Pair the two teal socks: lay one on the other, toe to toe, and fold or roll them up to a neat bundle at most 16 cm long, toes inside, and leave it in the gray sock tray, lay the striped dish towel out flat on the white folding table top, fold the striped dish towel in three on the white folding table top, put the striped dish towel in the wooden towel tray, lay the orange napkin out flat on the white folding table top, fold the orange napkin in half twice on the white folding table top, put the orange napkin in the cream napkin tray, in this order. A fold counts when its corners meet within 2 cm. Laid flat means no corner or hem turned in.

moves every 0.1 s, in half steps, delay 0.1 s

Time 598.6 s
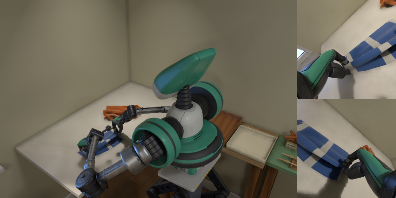C531 R451760578498600501422497562002t515538624i523553625m506558624r490543556l478542551e554719584 L413761533498600502576503435003t515463626i523446626m507444626r490457556l478459551e440709430

R499480502 L499482502
R500486500502500501500 L500486500
R500490500 L500490500
hold
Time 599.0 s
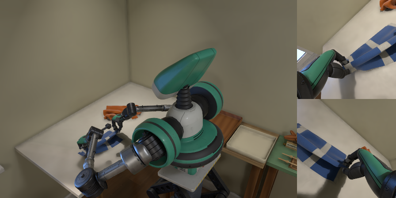C531 R450757578497600502422496563002t515538624i523553625m506558624r490543556l478542551e554718585 L413757533498600503575503434003t515463626i523446626m507444626r490457556l478459551e439708430

L500498500
hold
hold
hold
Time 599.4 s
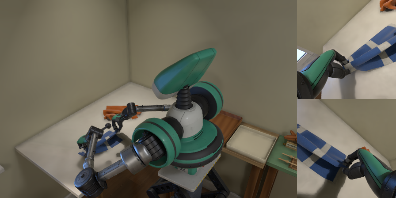C531 R450756578497600502422496563002t515538624i523553625m506558624r490543556l478542551e554718585 L413757533498600503575503434003t515463626i523446626m507444626r490457556l478459551e439708430

hold
hold
hold
hold
